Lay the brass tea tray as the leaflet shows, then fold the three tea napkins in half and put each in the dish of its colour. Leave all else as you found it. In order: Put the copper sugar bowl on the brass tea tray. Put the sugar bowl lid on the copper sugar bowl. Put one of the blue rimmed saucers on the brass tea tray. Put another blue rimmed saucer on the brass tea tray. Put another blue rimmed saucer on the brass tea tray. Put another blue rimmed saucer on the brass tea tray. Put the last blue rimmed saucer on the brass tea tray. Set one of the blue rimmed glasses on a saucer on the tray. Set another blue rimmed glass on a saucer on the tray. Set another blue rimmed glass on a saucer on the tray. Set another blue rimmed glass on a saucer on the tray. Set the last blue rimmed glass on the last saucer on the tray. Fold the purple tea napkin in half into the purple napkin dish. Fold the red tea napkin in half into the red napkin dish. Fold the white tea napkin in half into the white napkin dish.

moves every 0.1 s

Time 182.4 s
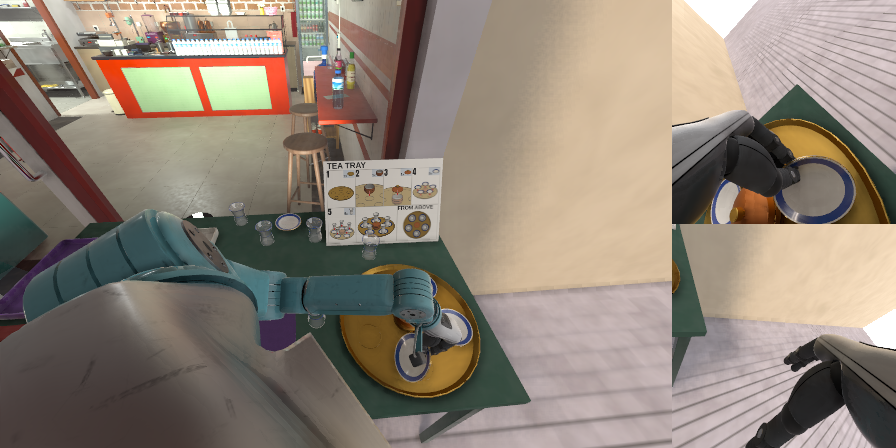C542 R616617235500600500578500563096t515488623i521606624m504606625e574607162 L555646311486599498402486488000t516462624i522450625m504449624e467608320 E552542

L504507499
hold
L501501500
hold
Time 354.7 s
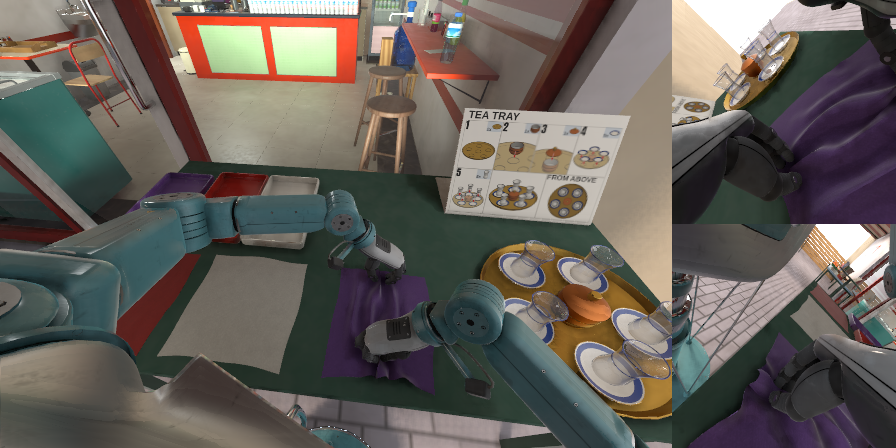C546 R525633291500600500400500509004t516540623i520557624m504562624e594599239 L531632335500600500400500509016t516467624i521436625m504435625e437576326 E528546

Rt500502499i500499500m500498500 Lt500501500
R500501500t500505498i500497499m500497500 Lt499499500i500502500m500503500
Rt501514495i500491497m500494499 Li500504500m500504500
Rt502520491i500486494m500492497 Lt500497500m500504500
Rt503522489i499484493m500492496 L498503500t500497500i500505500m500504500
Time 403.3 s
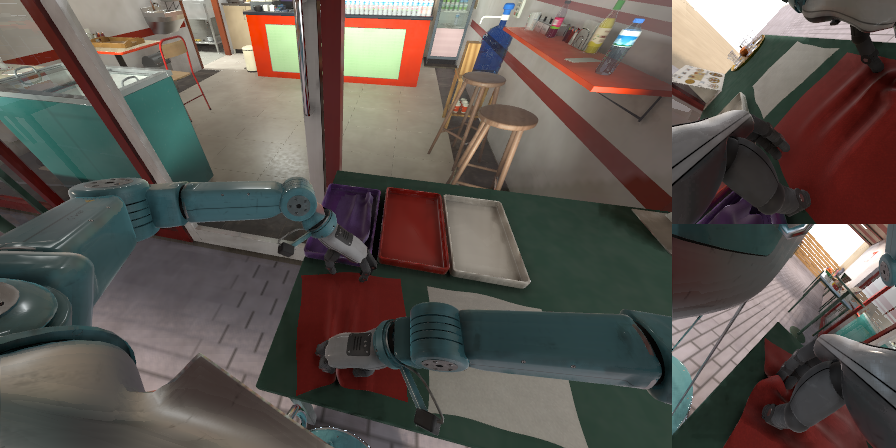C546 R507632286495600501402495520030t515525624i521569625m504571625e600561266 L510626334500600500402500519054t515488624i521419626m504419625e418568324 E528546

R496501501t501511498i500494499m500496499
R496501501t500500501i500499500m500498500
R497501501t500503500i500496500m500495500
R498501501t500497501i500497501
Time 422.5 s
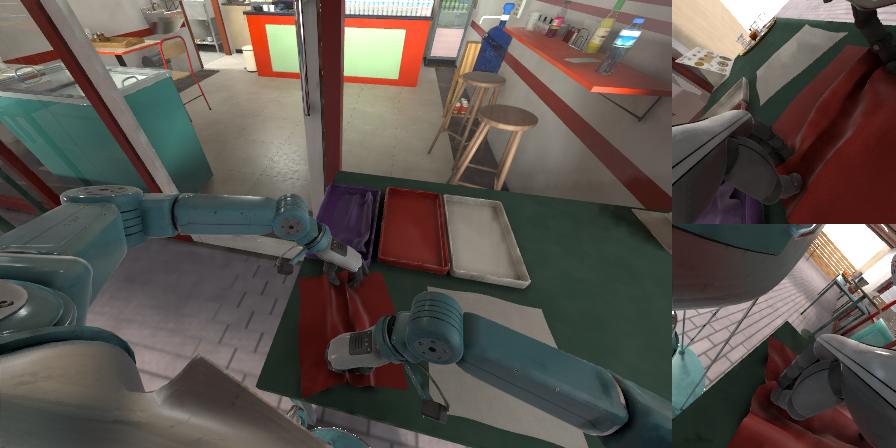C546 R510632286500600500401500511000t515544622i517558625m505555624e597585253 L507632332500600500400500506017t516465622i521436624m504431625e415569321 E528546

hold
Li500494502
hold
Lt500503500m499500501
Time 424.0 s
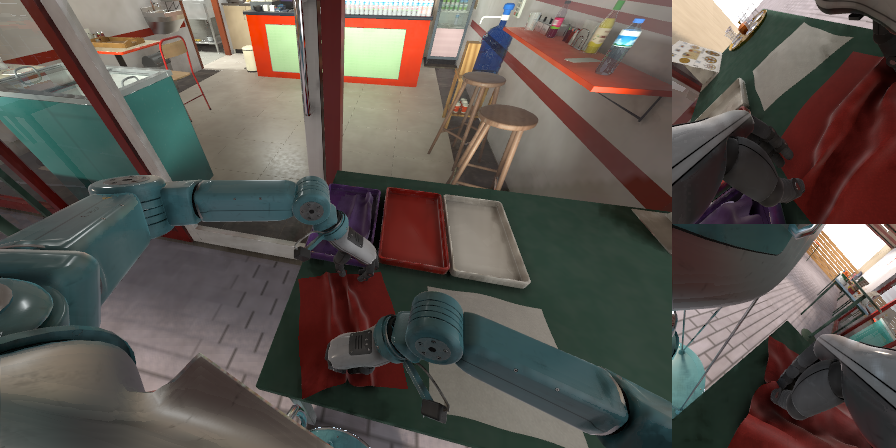C546 R510632286501600500401501511000t515544622i517558625m505555624e597585253 L514625333488599501401488509027t515474624i521432625m504432625e425568327 E528546

L521506502501503508500e533500510
L516509501501502505500
L511510501501501503500
L504510501
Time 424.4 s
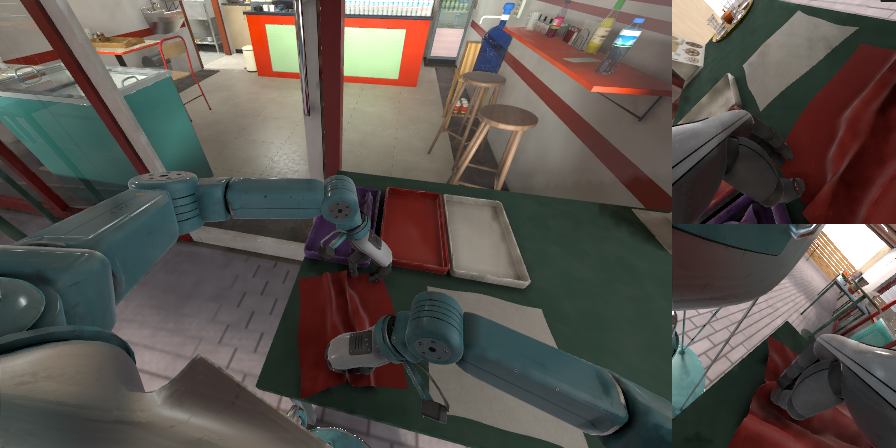C546 R510632286501600500401500511000t515544622i517558625m505555624e597585253 L520628334480598503403479512027t515474624i521432625m504432625e436569330 E528546

L501508500
L500507500
L500505500
L503503500
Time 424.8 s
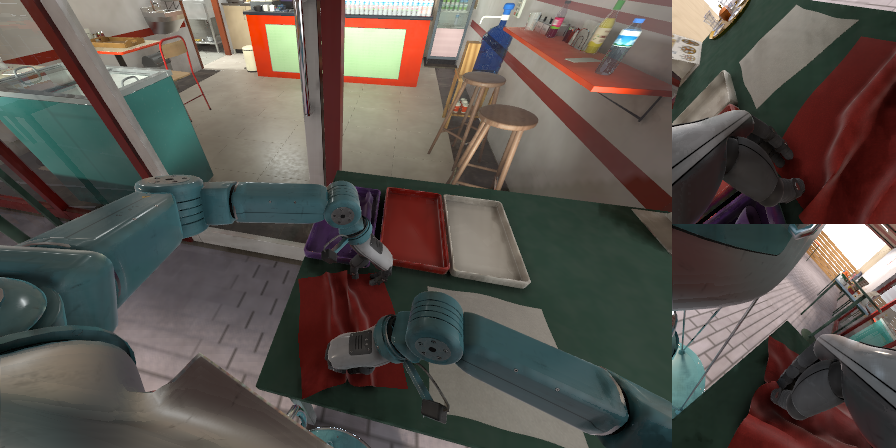C546 R510632286501600500401501511000t515544622i517558625m505555624e597585253 L520631334479598503403479512027t515474624i521432625m504432625e437570329 E528546

L505501499
L507501497
L507501497
L507500497i500498500m501500500
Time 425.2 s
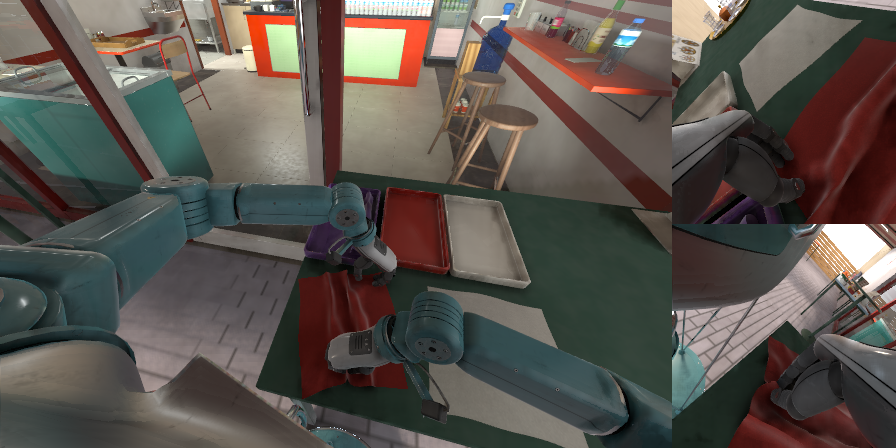C546 R510632286501600500401501511000t515544622i517558625m505555624e597585253 L523631333479598503403479512026t515474624i521434625m504433625e439571330 E528546

L506500497
L507501497i500498501
L507501497
L507500497
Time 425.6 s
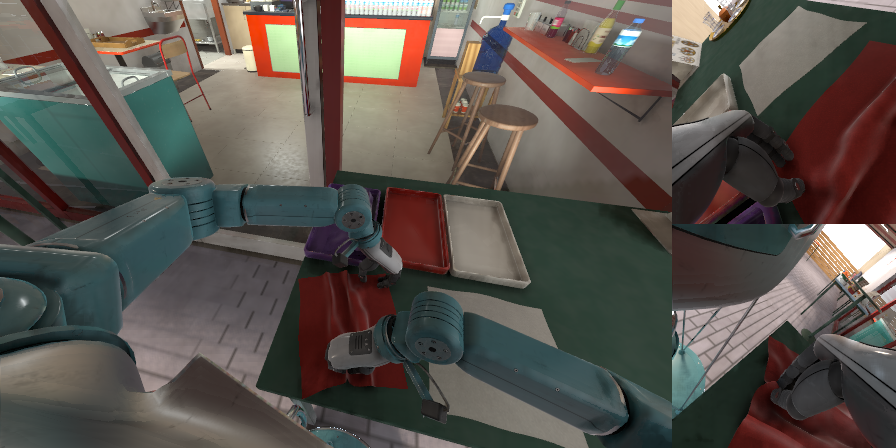C546 R510632286501600500401501511000t515544622i517558625m505555624e597585253 L526631332479598503403479512026t515474624i521434625m505433625e442571330 E528546

L506500498m499500500
L507501498i501497500
L507501498i501496500
L507501497
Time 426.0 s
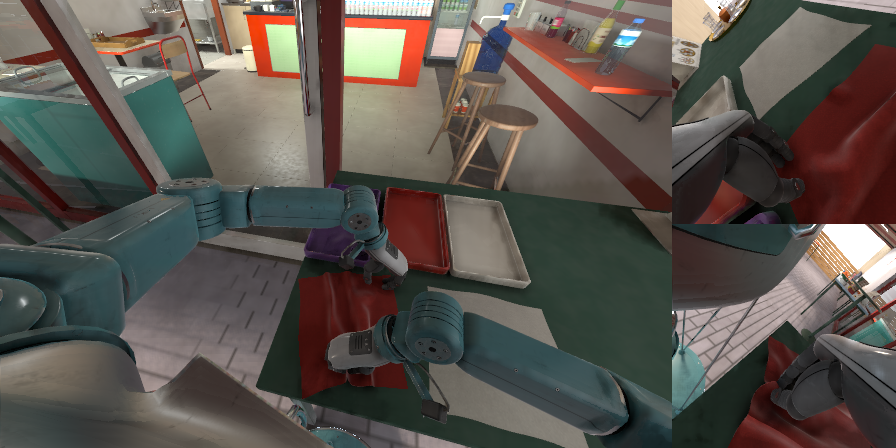C546 R510632286501600500401501511000t515544622i517558625m505555624e597585253 L528631331479598503403479512026t515474624i521434625m504433625e444572330 E528546

L507500497i500496501
L507500497i500496501
L507500498
L504496499
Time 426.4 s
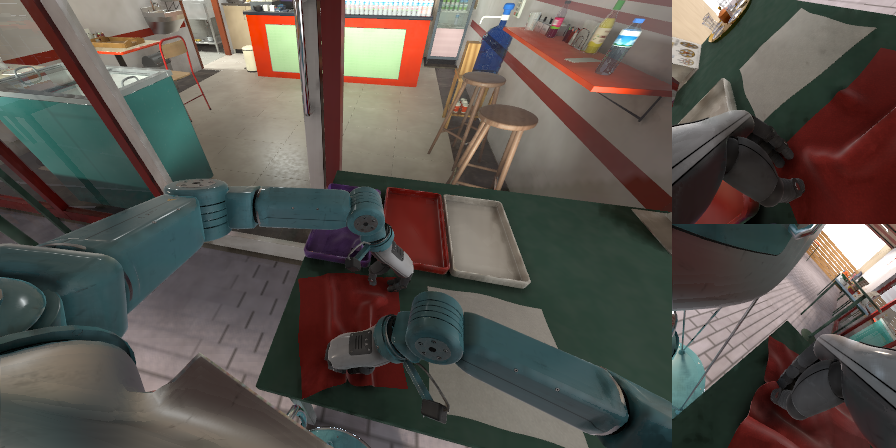C546 R510632286501600500401501511000t515544622i517558625m505555624e597585253 L531631330479598503403479512027t515474624i521432625m504433625e447572330 E528546

L501491500t500502500i500494501m500497500
L495487501499499497500i500497500
L488485502499498494500t500503500i500499500m500497500
L476487503499498493500t500505500i500498499m500495500
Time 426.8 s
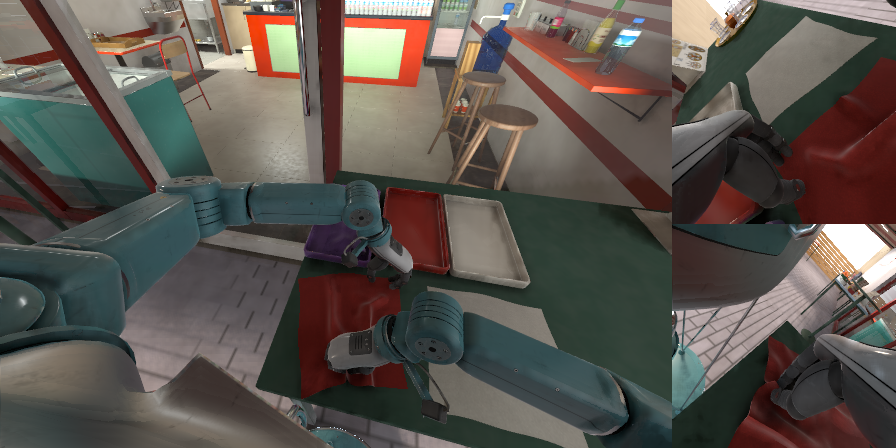C546 R510632286500600500401500511000t515544622i517558625m505555624e597585253 L529626330483599502402483511032t515476624i521428626m504430625e443571330 E528546

L466491504499498493500t500503500i500500499m500497500
L459496505499497493500t500506500i500495500m500494500
L458498505499497493500t500502500i500498500m500498500
L464500504499498494500t500507500i500494500m500494500
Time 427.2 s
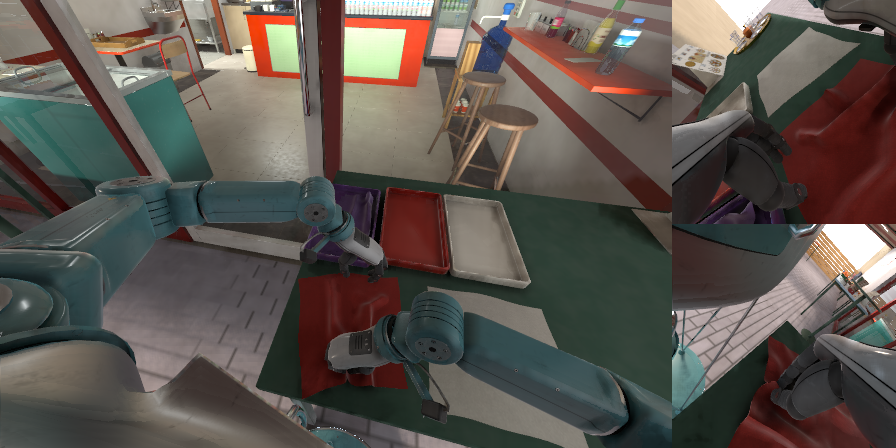C546 R510632286500600500401500511000t515544622i517558625m505555624e598585253 L514624332494600501400494507042t515481624i521425625m504424625e423568326 E528546

L471501503499498495500
L480502503e477491492
L486502502500499498500
hold
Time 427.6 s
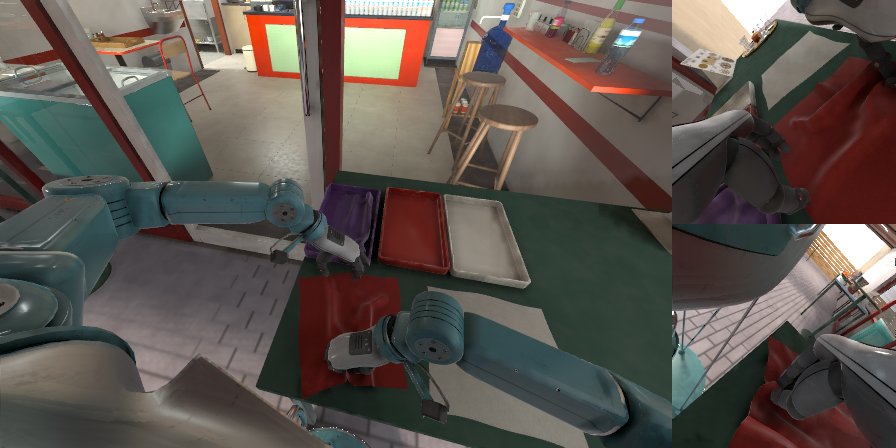C546 R510632286500600500401500511000t515544622i517558625m505555624e597585253 L505624333499600501400499505051t515486624i521421625m504420625e412565322 E528546

hold
L500500501
hold
hold
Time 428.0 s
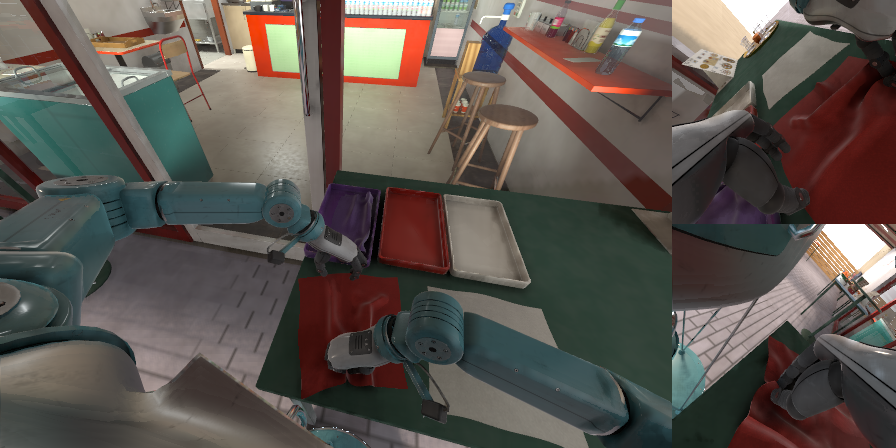C546 R510632286501600500401500511000t515544622i517558625m505555624e597585253 L505624333499600501400499505051t515486624i521421625m504420625e412565321 E528546

hold
L501506499t501497500i500502500m500502500
L503512497t501493500i499503500
L504514497499500500500t500497500i500502500
L505512498t500493500i500504500m501502500
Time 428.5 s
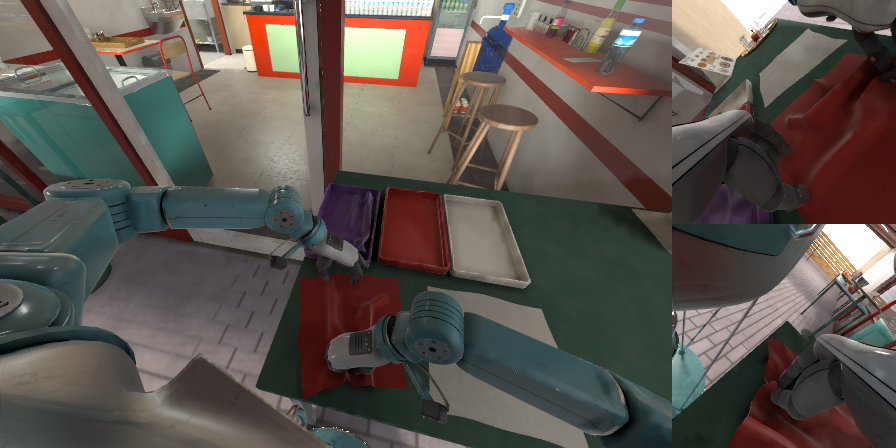C546 R510632286501600500401500511000t515544622i517558625m505555624e597585253 L505628332499600500400499505045t515482624i521423625m504422625e413567321 E528546

L503510499t501484497i500511499m501506499
L501508500t500498500i500502500m500501500
L500507500t500505500i500498500m500501500
L500506500t499508501i500496500m500500501
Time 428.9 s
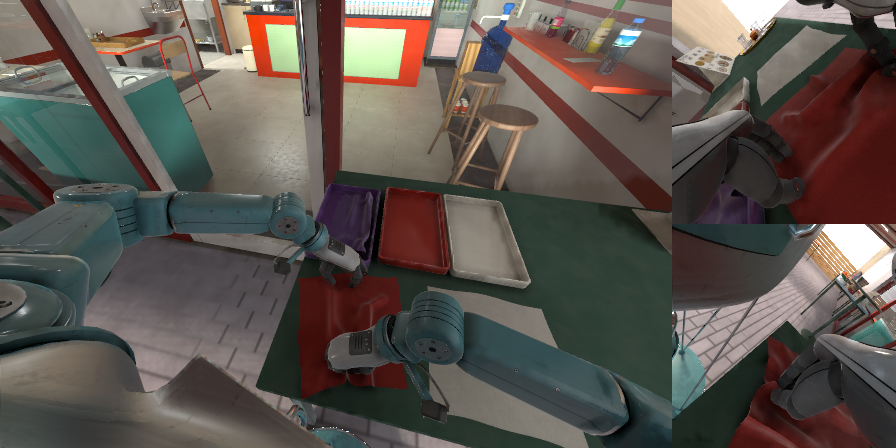C546 R510632286501600500401501511000t515544622i517558625m505555624e597585253 L506631332499600500400499505036t515476624i521427625m504425625e414568321 E528546

L499504500i500499500
L498501500t500498500i500502500m500502500
L497501500t500494500i500503500
L497502500t501482496i500510498m500507498
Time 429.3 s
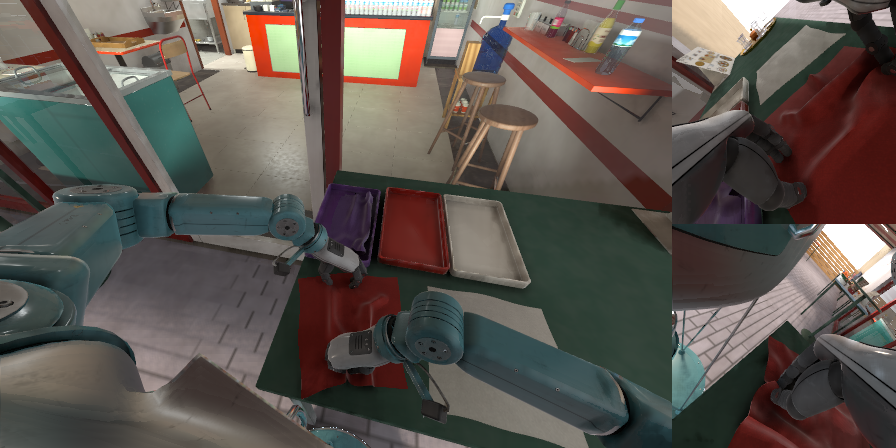C546 R510632286500600500401500511000t515544622i517558625m505555624e597585253 L506632331500600500400500505037t515478624i521427625m504425625e414569321 E528546

L497502501t503471492i499518496m500511497
L496501501t503471490i499519495m500513497
L497500501i499514496m500511498
L498500500t500493498i500506498m500507499
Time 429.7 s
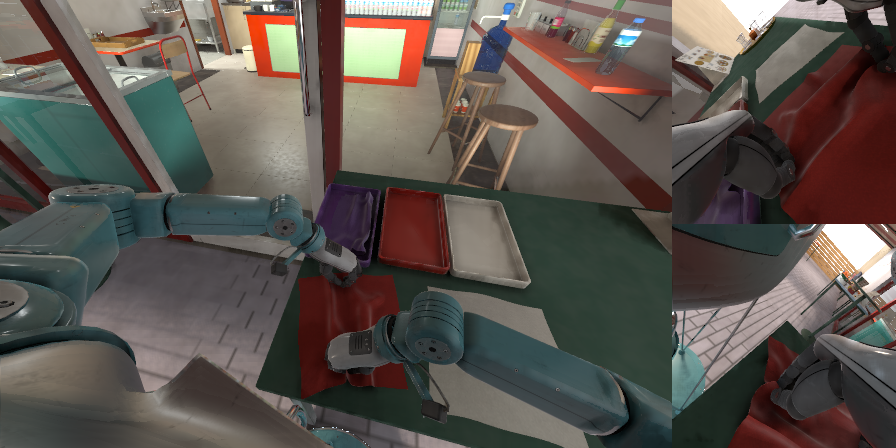C546 R510632286501600500401500511000t515544622i517558625m505555624e597585253 L505632332499600500400499505000t517452617i520443622m504438622e413568320 E528546

L498500500t498520508i501492504m500496503
L498500500t498520507m500494503
hold
Lt499509502i500495501
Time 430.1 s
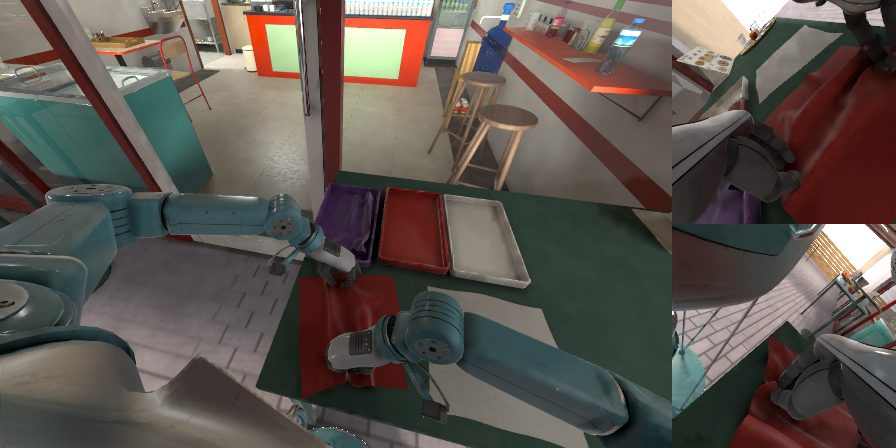C546 R510632286501600500401500511000t515544622i517558625m505555624e597585253 L504632332500600500400500505015t515466623i521437625m504435625e412568320 E528546

Lt500508502i500495501
Lt500509502
Lt500509501
Lt499509501i500497500
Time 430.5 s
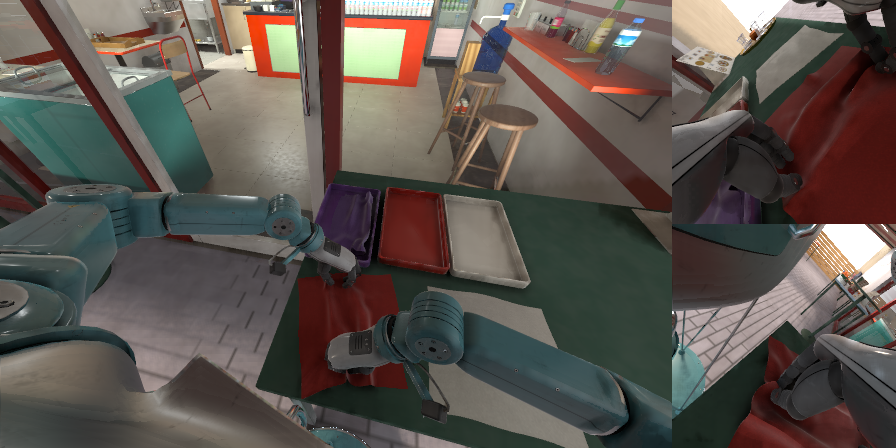C546 R510632286500600500401500511000t515544622i517558625m505555624e597585253 L504632332500600500400500505020t515469624i521434626m504434625e412568320 E528546

Lt499509501i500497500
hold
Lt500507501i500501500
Lt500501500
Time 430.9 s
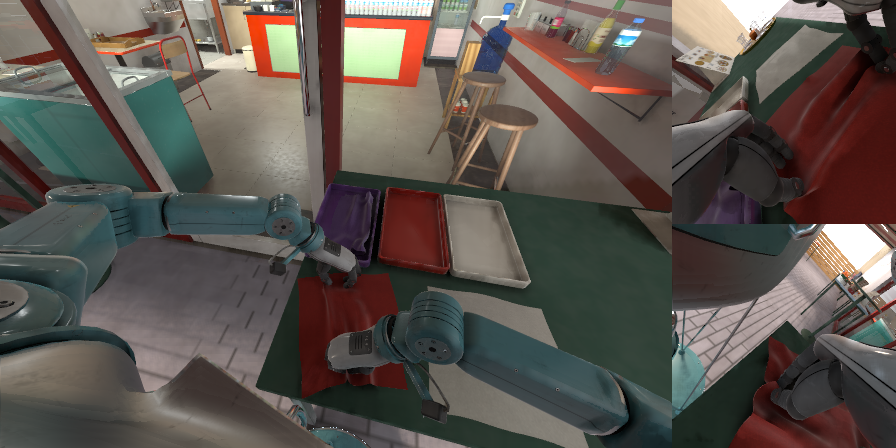C546 R510632286500600500401500511000t515544622i517558625m505555624e597585253 L504632332499600500400499505026t515474624i521433625m504434625e412568320 E528546

Lt501494499i500505499m500502500
Lt501488497i500507498m500503499
Lt501486497i500508498m500504499
L499501500t500503501i500499500m500499500
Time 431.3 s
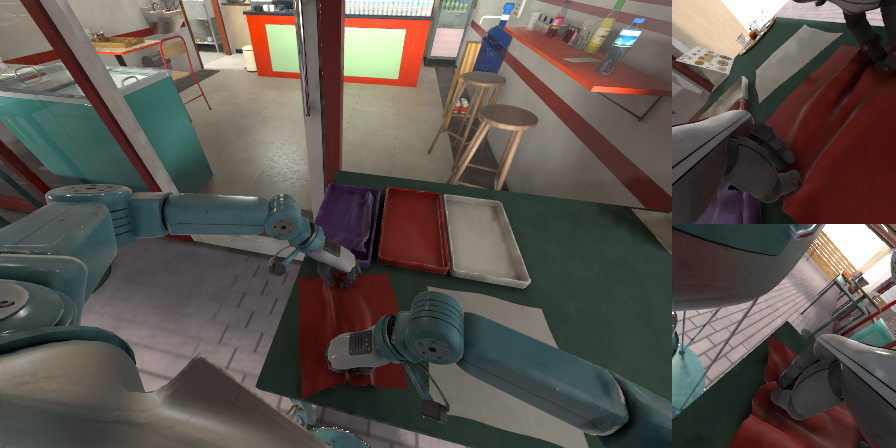C546 R510632286500600500401500511000t515544622i517558625m505555624e597585253 L504632332499600500400499505009t516463622i521440624m504436625e412568320 E528546

Lm500498501
hold
Li500498501m500498501
L500499500t500503501i500499501
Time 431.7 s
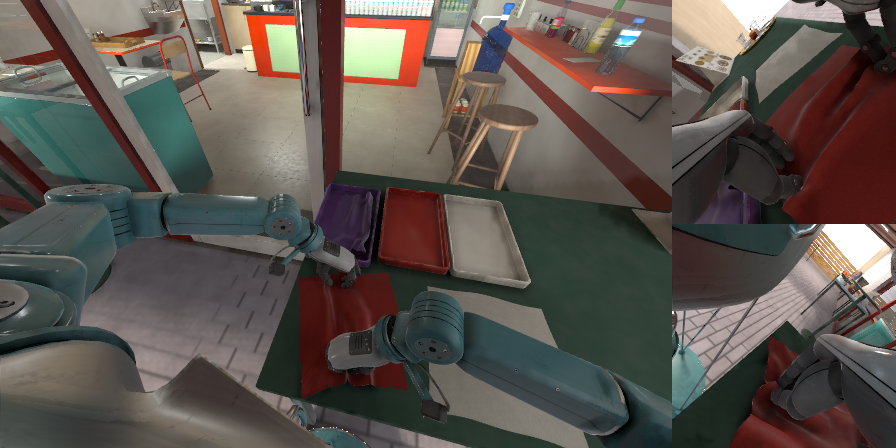C546 R510632286501600500401500511000t515544622i517558625m505555624e597585253 L504632332499600500400499505020t515471624i521435625m504435625e412568320 E528546

L500494500m500498501
L499489500500499500500t500503500i500499500
L495485500500496500500t500501500
L492485500500494500500t500499500m500501500
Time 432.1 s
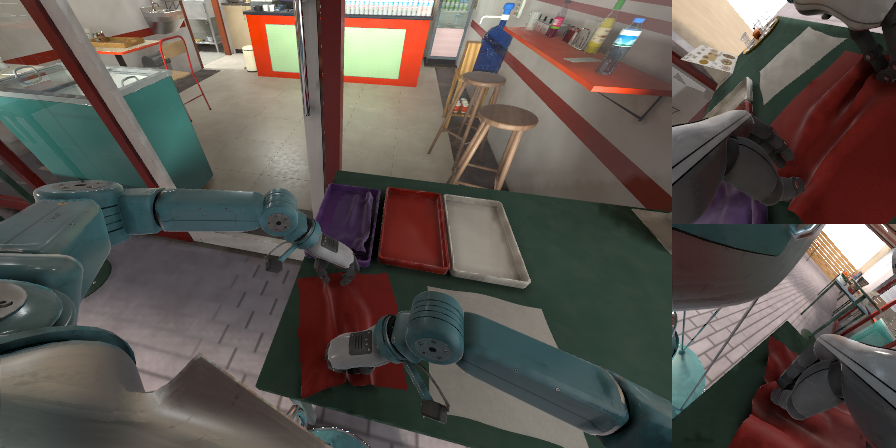C546 R510632286500600500401500511000t515544622i517558625m505555624e597585253 L502627331499600500400499502025t515473625i521434625m504433626e410566320 E528546

L491488500500493500500t500499500
L493493500500494500500
hold
hold
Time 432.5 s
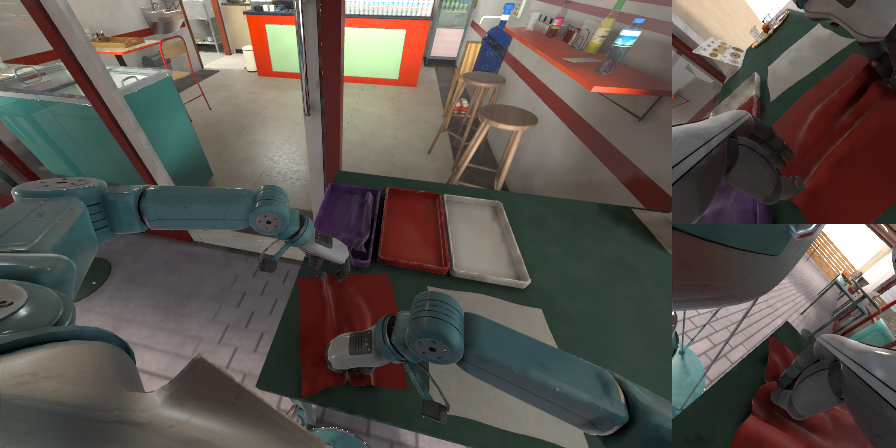C546 R510632286500600500401500511000t515544622i517558625m505555624e597585253 L500625331499600500400499495023t515472625i521434625m504434626e407564318 E528546

hold
L500500500t500501500i500499501
Lt500508502i500490503m500494501
Lt499522502i500476502m500482502
Lt500532500i500470500m500469501
Lt500531497i500473497m500467499
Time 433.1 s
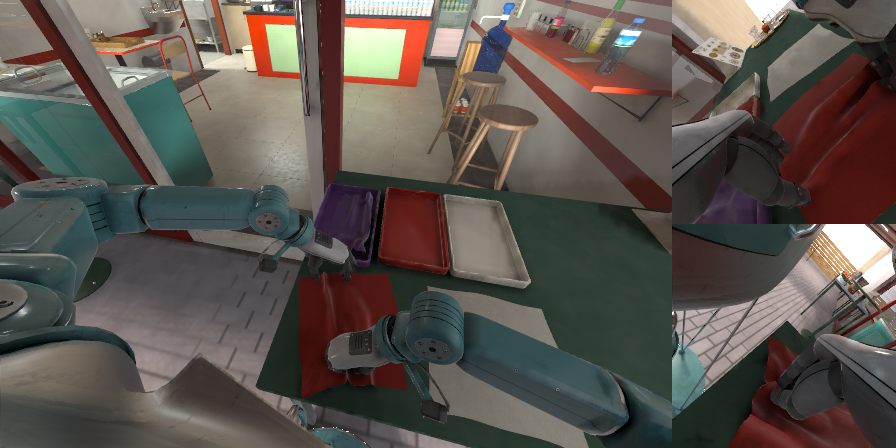C546 R510632286501600500401500511000t515544622i517558625m505555624e597585253 L500625331499600500400499495061t515491627i521413628m504418628e407564318 E528546

Lt501521496i500482496m500476497
Lt500511497i500491497
Lm500495499
hold
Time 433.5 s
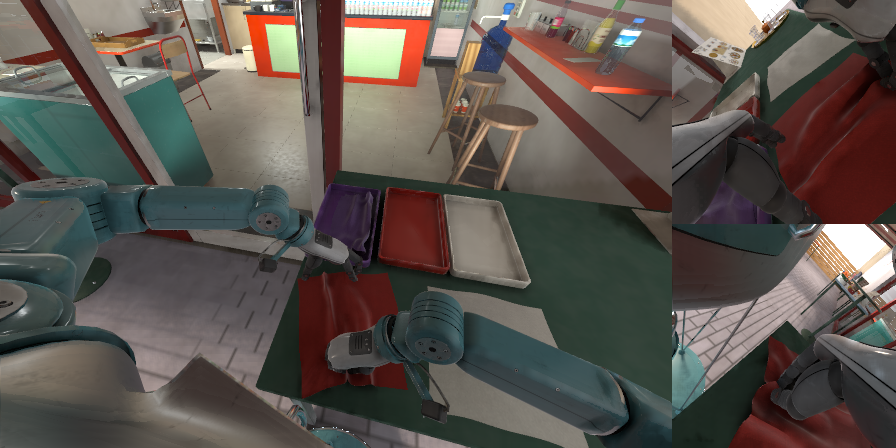C546 R510632286501600500401500511000t515544622i517558625m505555624e597585253 L500625331499600500400499495096t515512623i521398626m504393625e407564318 E528546

hold
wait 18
L498502502500497500500t500492501i500501500m500504500
L497503503500495500500t500489501i500505500m500508500
L498504502500496500500t500486501i500509500m500512500
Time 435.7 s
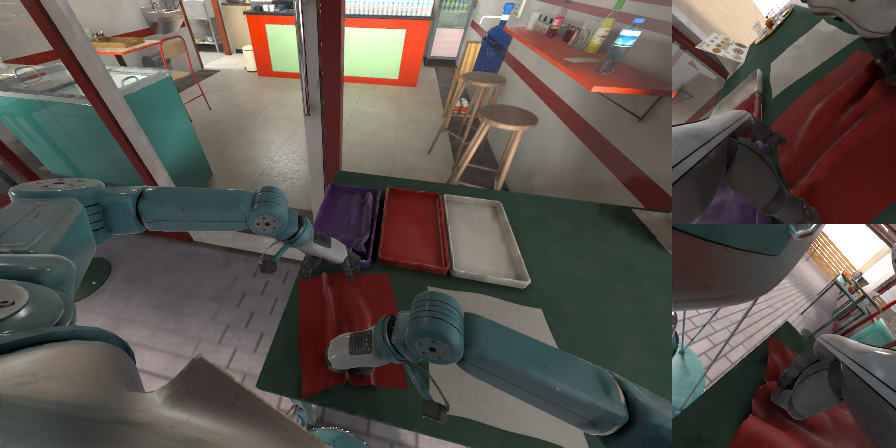C546 R510632286501600500401500511000t515544622i517558625m505555624e597585253 L499626332499600500400499491087t515504624i521404627m504399625e406564318 E528546

L500504500500498500500t500492500m500512500
L500506500t500491500m500512500
L500506500i500505498m500512500
L500507500t500493500i500509499m500511500
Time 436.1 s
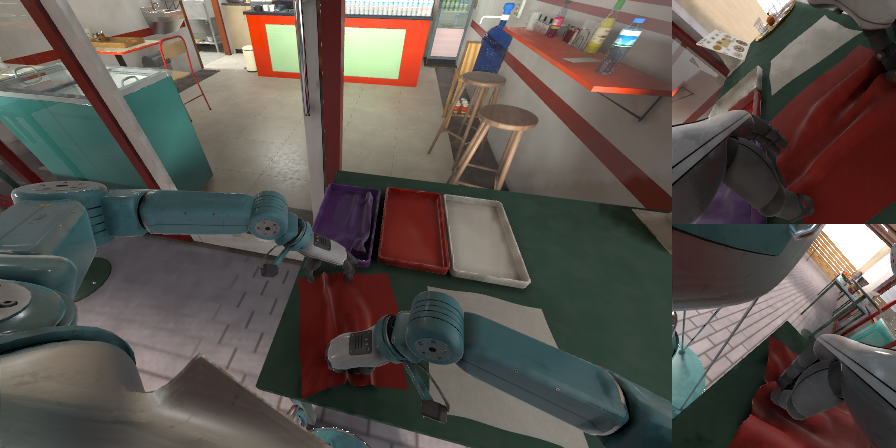C546 R510632286501600500401500511000t515544622i517558625m505555624e597585253 L499628332499600500401499490066t515494624i521411625m504414625e407565318 E528546

L500508500t500494500i500510500m500505500
L500509501t500495500i500505500m500504500
L500508501m500501500
L500507500t501488499i500507499m500505499
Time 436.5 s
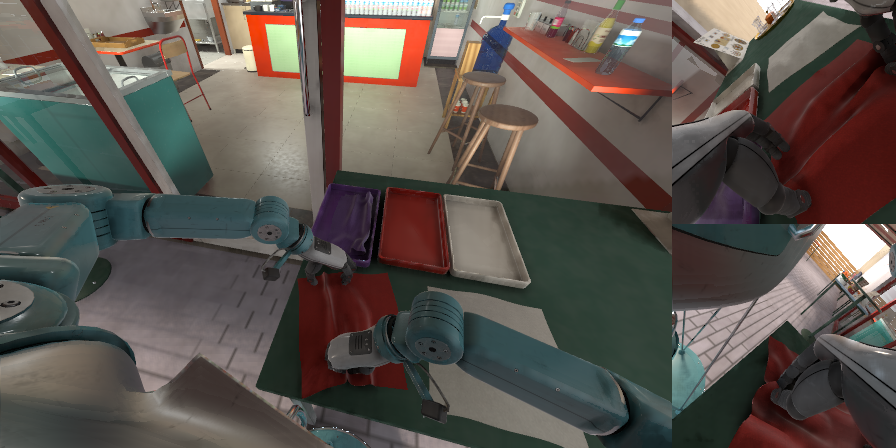C546 R510632286501600500401500511000t515544622i517558625m505555624e597585253 L499631332499600500401499490055t515488624i521418625m504419625e407566317 E528546

L500506500t500496500i500503500m500503500
Lt500494500i500504500m500503500
L502501500t500489499i500508500m500506500
L502501500t500500501i500500501m500500501
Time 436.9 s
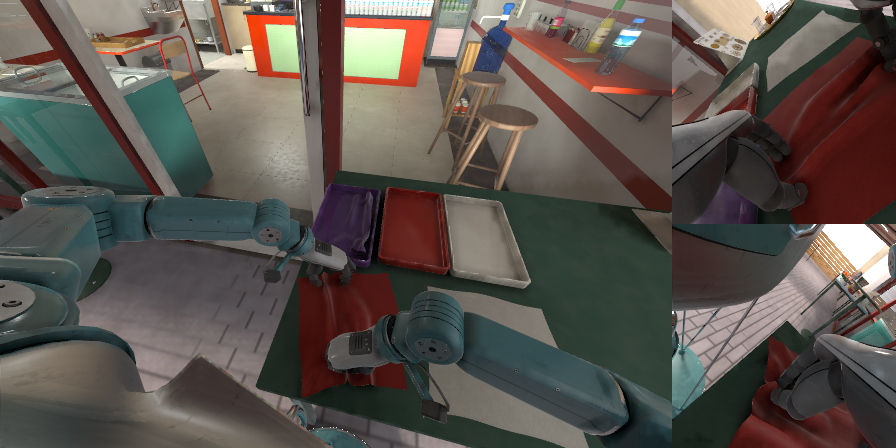C546 R510632286501600500401500511000t515544622i517558625m505555624e597585253 L500632332500600500400500490038t515478624i521426625m504424625e407567317 E528546

L503501501t500493499i500505499m500503499
L502501501t500504501i500499500m500502500
L503501501t500499500i500502500m500503500
Lt500498500i500502500m500501500
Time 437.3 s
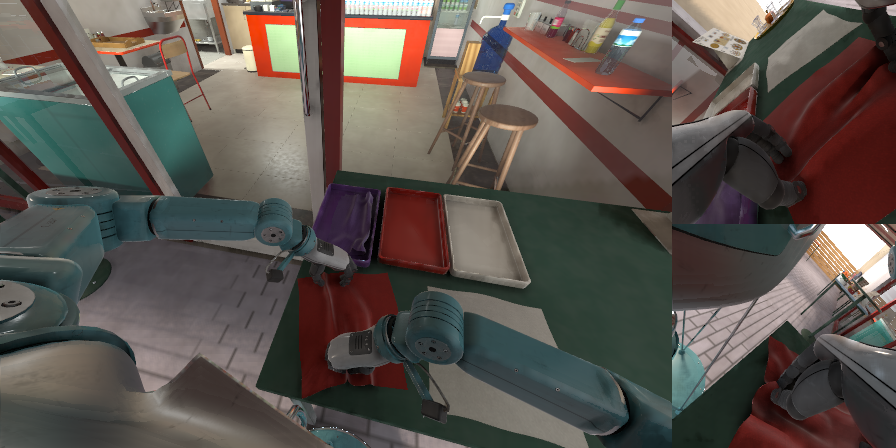C546 R510632286501600500401500511000t515544622i517558625m505555624e597585253 L501632332499600500400499490036t515478624i521429625m504427625e408567318 E528546

L502501501t501485497i500509499m500504500
L503501501t502473492i500516496m500508498
L503501501t503470489i499519494m500510497
L503500500t502478491i499516495m500510497
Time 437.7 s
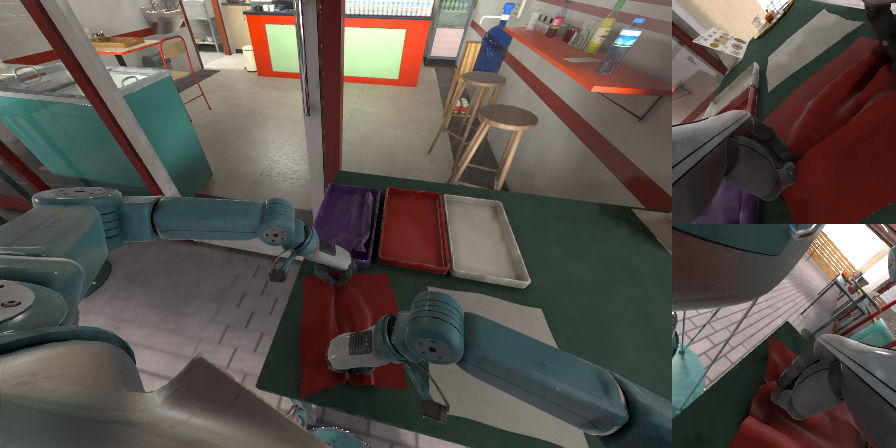C546 R510632286500600500401500511000t515544622i517558625m505555624e597585253 L502632332499600500401499490000t517453617i521443621m504435622e409568318 E528546

L503500500t500492497i500507498m500506499
Lt498522507i501489504m500496503
hold
Lt499519506i500490503
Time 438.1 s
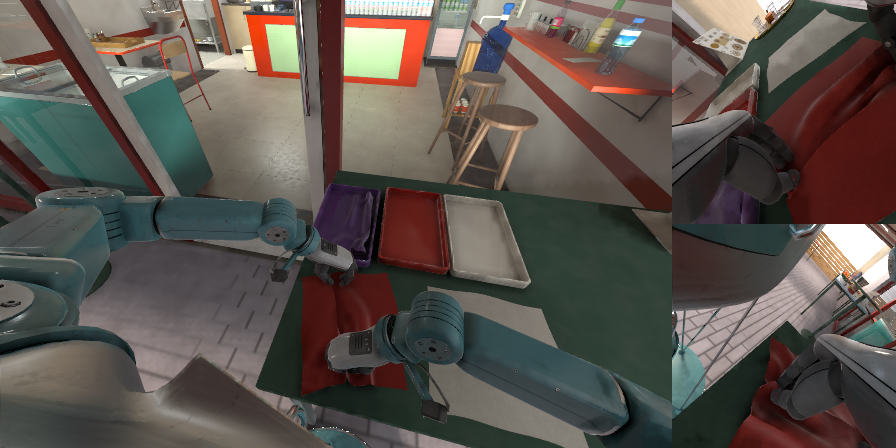C546 R510632286501600500401500511000t515544622i517558625m505555624e597585253 L503632332499600500401499490018t516468623i521436625m504434625e410568319 E528546

Lt499512503
Lt500507502i500497501
Lt500507501
Lt500506501i500498500
Lt500506501i500499500
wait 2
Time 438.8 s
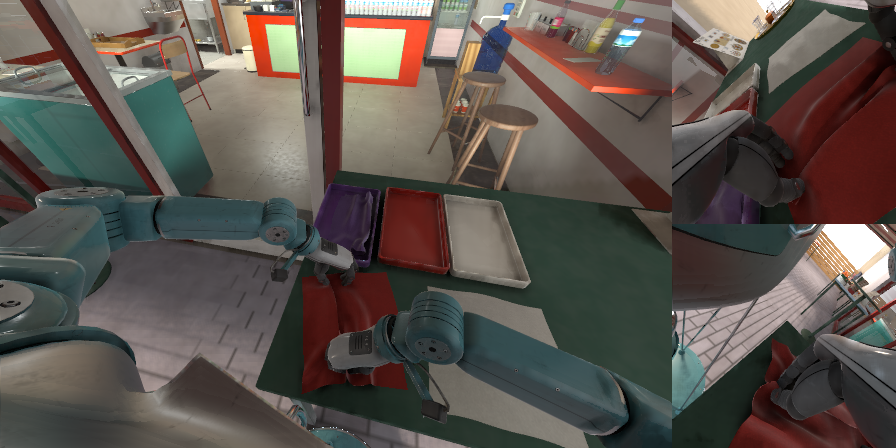C546 R510632286500600500401500511000t515544622i517558625m505555624e597585253 L503632332499600500401499490027t515475624i521432626m504433625e410568319 E528546

Li500501500
Lt500507501i500498500m500497501
L497502500500500499500t500508501i500497500m500496501
L495502500m500497500
L493503499500500499500t500512500i500495500m500495500
L493503499t500509500i500499500m500499500
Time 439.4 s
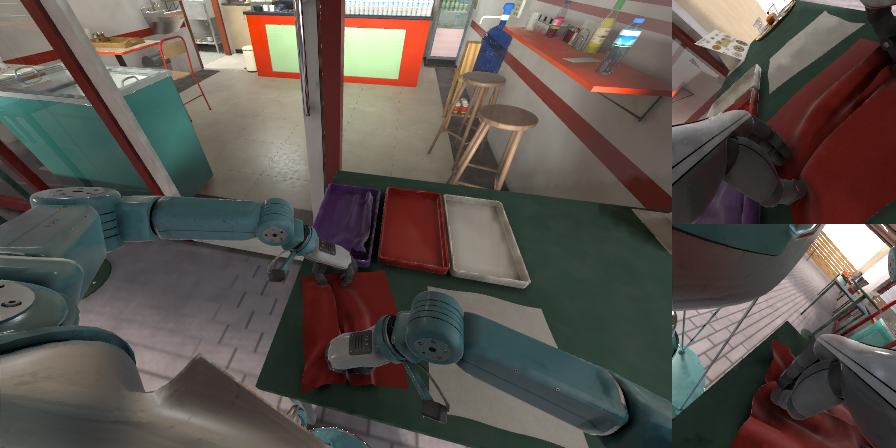C546 R510632286500600500401500511000t515544622i517558625m505555624e597585253 L502632332501600500400501490034t515477625i521429626m504429625e409568318 E528546

L493503500t500514499i500494500m500494500
L494503500t500510500i500498500m500498500
L494503499t500513499i500493500m500493500
L494502499t500508500i500497500m500497500
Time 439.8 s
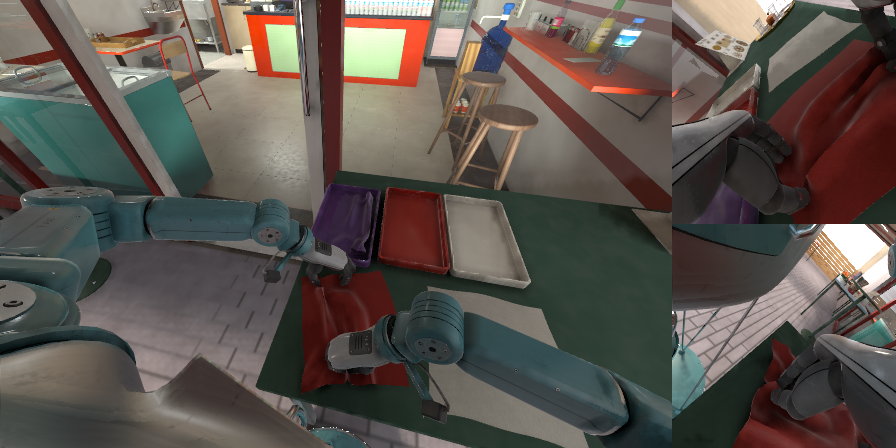C546 R510632286500600500401500511000t515544622i517558625m505555624e597585253 L500632332501600500400501490047t515486624i521424626m504424626e407567317 E528546

L494502500t501513499i500492500m500492500
L495502500t500502500i500495500m500494500
L495502499t500502500i500491499m500489499
L495501499t500498501i500494500m500490500
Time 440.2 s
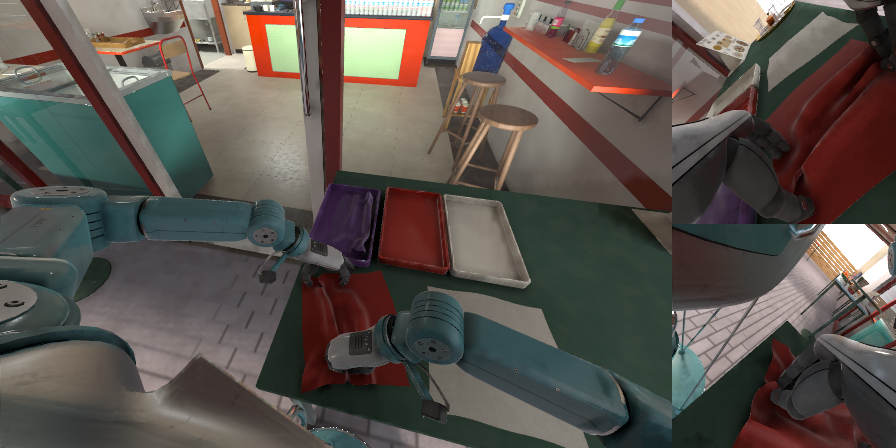C546 R510632286500600500401500511000t515544622i517558625m505555624e597585253 L498632332501600500401501490064t515495624i521416625m504416625e405566316 E528546

L495501499t500505501i500491500m500485499
L495501500t500502501i500498501m500492500
L494502500t500509500i500494500m500493500
L495502500t501512499i500493500
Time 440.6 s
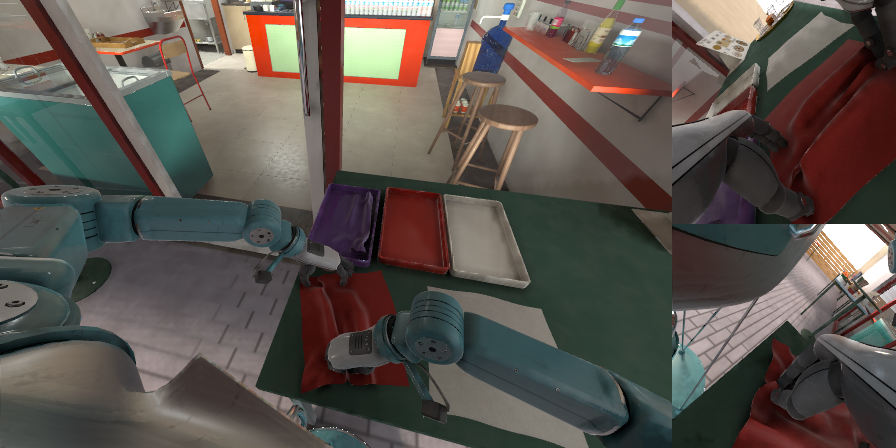C546 R510632286500600500401500511000t515544622i517558625m505555624e597585253 L496632332501600500400501490073t515494625i521410626m504403625e404565316 E528546

L496502500t500515498m500499500
Lt501513498
Lt500509498
Lt500501500m500502501
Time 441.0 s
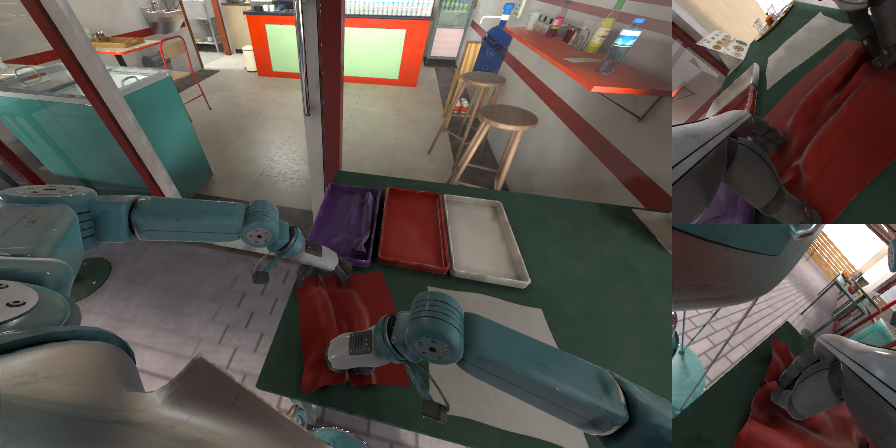C546 R510632286500600500401500511000t515544622i517558625m505555624e597585253 L495632332501600500400501490093t515509623i521402626m504401625e403565315 E528546

Lt500496501
Lt500489503i500503501m500503501
Lt500485502i500506501m500505500
L500500500t500482502i499509501m500507500
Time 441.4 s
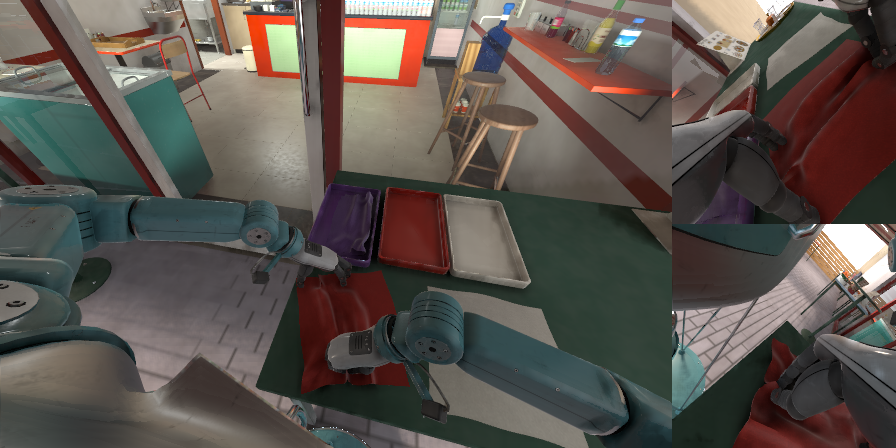C546 R510632286501600500401500511000t515544622i517558625m505555624e597585253 L495632332501600500401501490085t515503625i521405626m504401625e403564315 E528546

L500496500t500481501i499510501m500508500
L501491500t501478500i499512500m500508500
L504488501t501474497i500517499m500510500
L506489501t501481496i500513498m500509499
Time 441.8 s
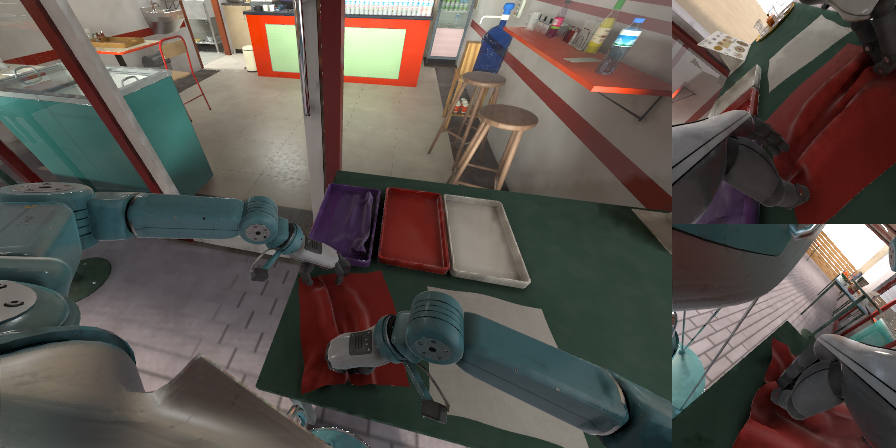C546 R510632286501600500401500511000t515544622i517558625m505555624e597585253 L495629332501600500401501490048t516479625i520419627m504412625e403563315 E528546

L508492501t499512499i501496499m500504500
L509495501t499512500i501498499m500507500
L509498502t499512501
L509500502t500497500i500505500m500502500
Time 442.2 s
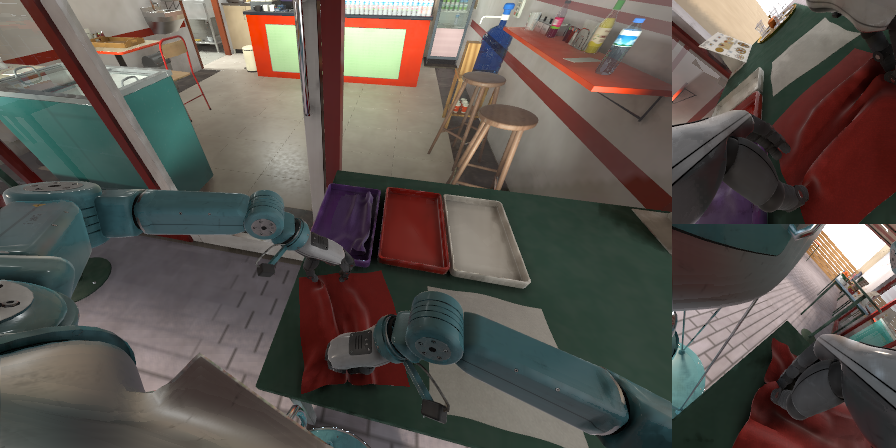C546 R510632286501600500401501511000t515544622i517558625m505555624e597585253 L499627332501600500400501490047t515483624i521422625m504421625e406564317 E528546

L509501501i500505500m500505500e509501506
L509502500t500495500i500505500m500505500e509501505
L506503501t500496500i500505500m500505500
L502504500i500504500m500505500
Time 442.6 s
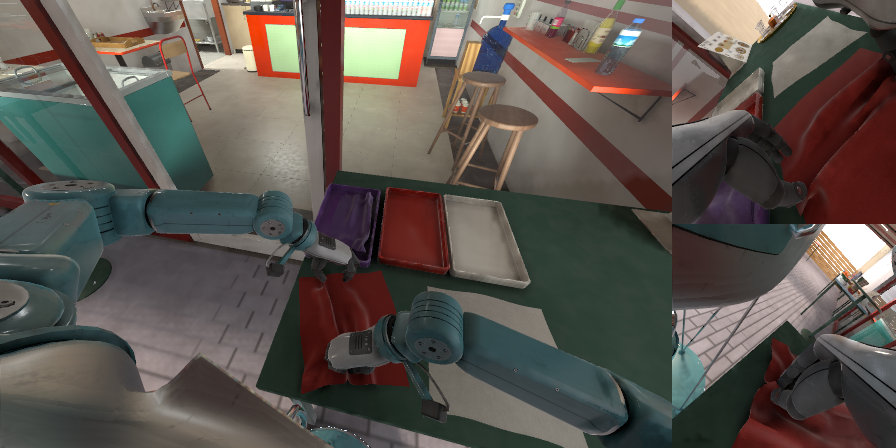C546 R510633286501600500401500511000t515544622i517558625m505555624e597585253 L502628333501600500401501490037t515478624i521428625m504426625e408566319 E528546

L500506500t500501500i500499500m500501500
L500508500t500492498i500505499m500503499
L500509500t500499500i500501500m500502500
L500509500t500494499i500505499m500502500
